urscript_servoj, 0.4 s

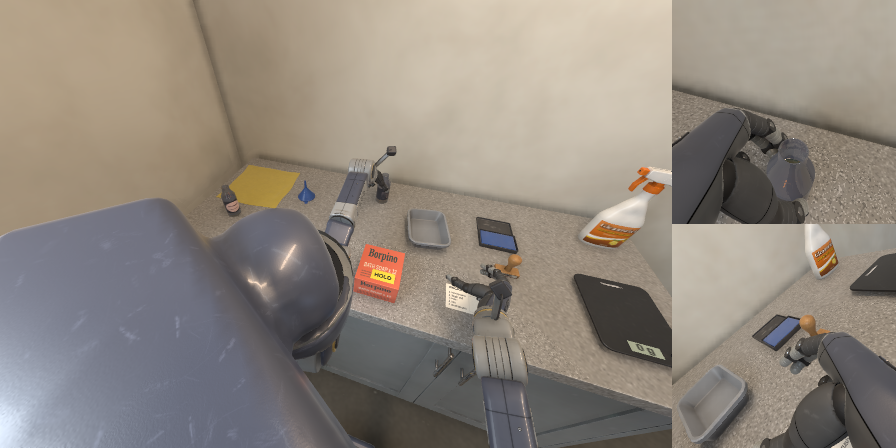R joints -31 29 -22 76 -15 -36 100, 518 250 102, 19 88 -43, 98 -21 0, 80, tips 15 0 124, 24 94 126, 7 94 125, -10 41 66, -22 39 60. L joints 55 52 -12 48 15 -48 46, 572 691 74, 61 -11 -79, -17 -98 0, 44, tips 15 -16 125, 23 -75 126, 6 -75 125, -10 -40 66, -21 -39 60. Torso joints 655. Camera 70 77 610, 32 65 -69, 90 -45 0
servoj([-0.5444, 0.5031, -0.3872, 1.3237, -0.2536, -0.6218, 1.7531]) # right
rq_move(43) # right
set_thumb([0.015, 0.000, 0.124]) # right
set_index([0.024, 0.094, 0.126]) # right
set_middle([0.007, 0.094, 0.125]) # right
set_ring([-0.010, 0.041, 0.066]) # right
set_little([-0.022, 0.039, 0.060]) # right
servoj([0.9534, 0.9005, -0.2047, 0.8420, 0.2547, -0.8434, 0.7994]) # left
rq_move(138) # left
set_thumb([0.015, -0.016, 0.125]) # left
set_index([0.023, -0.075, 0.126]) # left
set_middle([0.006, -0.075, 0.125]) # left
set_ring([-0.010, -0.040, 0.066]) # left
set_little([-0.021, -0.039, 0.060]) # left
set_torso([0.655])

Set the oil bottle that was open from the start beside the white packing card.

set_index([0.023, 0.094, 0.126]) # right
set_middle([0.006, 0.094, 0.125]) # right
set_little([-0.021, 0.039, 0.059]) # right
rq_move(185) # left
set_thumb([0.017, -0.038, 0.120]) # left
set_index([0.023, -0.065, 0.124]) # left
set_middle([0.006, -0.066, 0.122]) # left
set_ring([-0.010, -0.040, 0.064]) # left
set_little([-0.021, -0.039, 0.057]) # left
